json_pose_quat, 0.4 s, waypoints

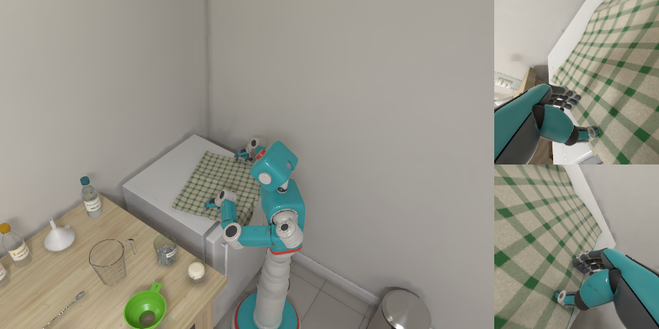R 88 -545 11, 2 -1 -100, 88 -47 2, 39, tips 10 7 82, 14 56 83, 2 56 83, -8 57 80, -18 58 72. L 276 -207 33, -1 -6 -100, -80 60 -3, 41, tips 10 -5 82, 14 -56 83, 3 -56 83, -8 -57 81, -18 -58 72. Camera 400 939 1322, -17 -73 -66, -98 18 5
{"right": {"position": [0.088, -0.545, 0.011], "rotation": [0.009, 0.856, 0.517, 0.007], "gripper": 0.039, "thumb": [0.010, 0.007, 0.082], "index": [0.014, 0.056, 0.083], "middle": [0.002, 0.056, 0.083], "ring": [-0.008, 0.057, 0.080], "little": [-0.018, 0.058, 0.072]}, "left": {"position": [0.276, -0.207, 0.033], "rotation": [0.018, 0.448, -0.893, 0.024], "gripper": 0.041, "thumb": [0.010, -0.005, 0.082], "index": [0.014, -0.056, 0.083], "middle": [0.003, -0.056, 0.083], "ring": [-0.008, -0.057, 0.081], "little": [-0.018, -0.058, 0.072]}}

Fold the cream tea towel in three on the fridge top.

{"right": {"position": [0.088, -0.545, 0.009], "rotation": [0.008, 0.856, 0.517, 0.008], "gripper": 0.041, "thumb": [0.010, 0.006, 0.082], "index": [0.014, 0.055, 0.082], "middle": [0.002, 0.057, 0.083]}, "left": {"position": [0.274, -0.205, 0.014]}}
